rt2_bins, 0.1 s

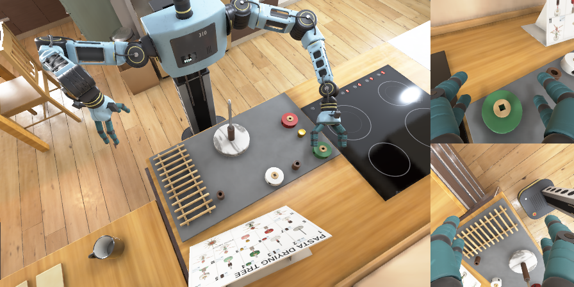R 315 -406 313, -1 1 -100, -84 55 1, 112, tips 19 -66 131, 19 66 131, -19 66 131, -19 -66 131. L 676 313 98, 75 -43 -50, -50 -87 0, 94, tips 19 55 131, 19 -55 131, -19 -55 131, -19 55 131. Base. Camera 886 -229 939, -46 14 -88, 44 89 -9

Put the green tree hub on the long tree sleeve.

0 128 128 128 128 128 128 0 128 128 128 128 128 128 128 128 128 128 128 128 128 128 121 128 128 128 41 128 128 128 128 128 128 128 128 128 128 128 128 128 128 128
